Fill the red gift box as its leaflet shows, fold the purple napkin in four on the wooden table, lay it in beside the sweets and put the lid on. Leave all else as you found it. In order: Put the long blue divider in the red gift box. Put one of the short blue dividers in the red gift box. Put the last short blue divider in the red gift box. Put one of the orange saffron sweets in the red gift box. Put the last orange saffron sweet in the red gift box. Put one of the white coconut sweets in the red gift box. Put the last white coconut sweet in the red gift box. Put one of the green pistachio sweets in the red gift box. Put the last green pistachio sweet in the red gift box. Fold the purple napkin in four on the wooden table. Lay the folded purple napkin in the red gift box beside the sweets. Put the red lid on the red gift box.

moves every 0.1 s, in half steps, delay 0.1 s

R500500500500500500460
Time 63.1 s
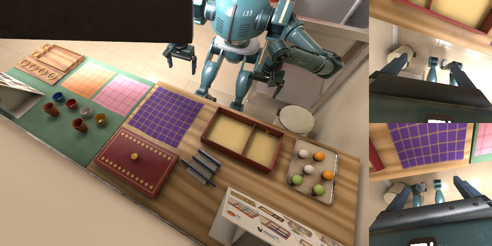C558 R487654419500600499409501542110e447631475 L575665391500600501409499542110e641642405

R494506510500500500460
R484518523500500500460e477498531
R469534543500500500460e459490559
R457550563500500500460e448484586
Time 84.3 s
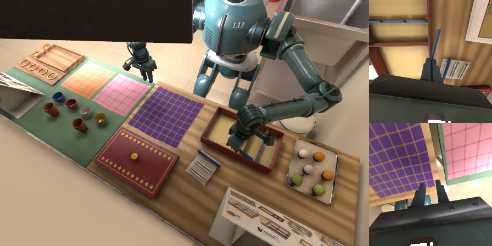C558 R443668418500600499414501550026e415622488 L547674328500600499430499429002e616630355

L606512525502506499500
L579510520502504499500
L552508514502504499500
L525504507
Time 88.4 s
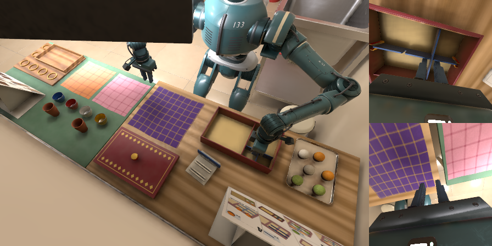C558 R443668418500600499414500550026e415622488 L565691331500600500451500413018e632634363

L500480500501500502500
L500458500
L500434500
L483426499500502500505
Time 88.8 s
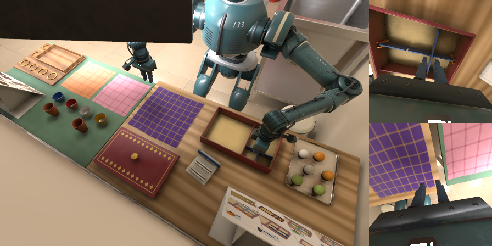C558 R443668418500600499414500550026e415622488 L565683331499600500451500413018e633631363

L446442495502504499500
L409468490500508500500
L386494488499510498497
L380510488499512498500e389502464
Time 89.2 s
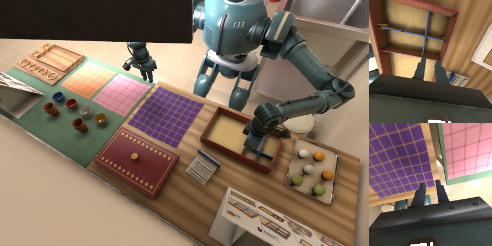C558 R443668418500600499414500550026e415622488 L548675329500600501446500416020e617631356

L378516489500512500500
L380514488498510501500
L384514489498510501500
L399512490498510501500
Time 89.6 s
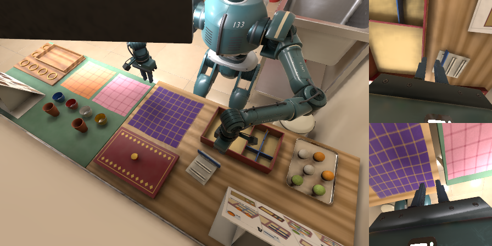C558 R443668418500600499414500550026e415622488 L523678326500600501440501420020e592632351

L429510492498508501500
L457506494
L482502495
hold
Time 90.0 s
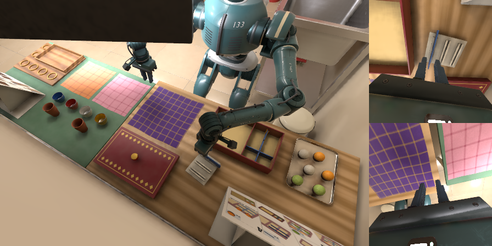C558 R443668418500600499414500550026e415622488 L512679325501600500437501423020e581632352

L500500500
hold
hold
hold
L498518501
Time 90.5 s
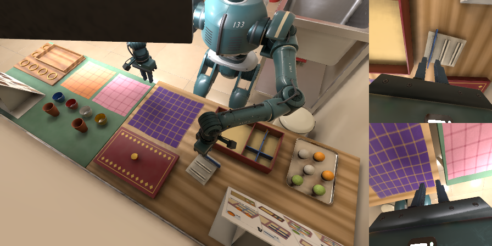C558 R443668418500600499414500550026e415622488 L512679325500600500437500423020e581632352

L496536501
L496542501
L498538501
L500536500
